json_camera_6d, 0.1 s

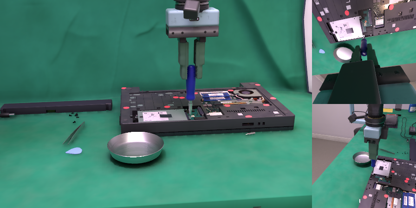R 70 -65 757, 2 94 35, 100 -5 8, 19. Camera 337, -2 -94 -34
{"arm": {"position": [0.070, -0.065, 0.757], "rotation": [-0.090, -0.343, 0.935, 0.996, -0.048, 0.078], "gripper": 0.019}}

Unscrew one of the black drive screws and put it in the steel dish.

{"arm": {"position": [0.070, -0.065, 0.757], "rotation": [0.444, -0.317, 0.838, 0.896, 0.137, -0.423], "gripper": 0.010}}
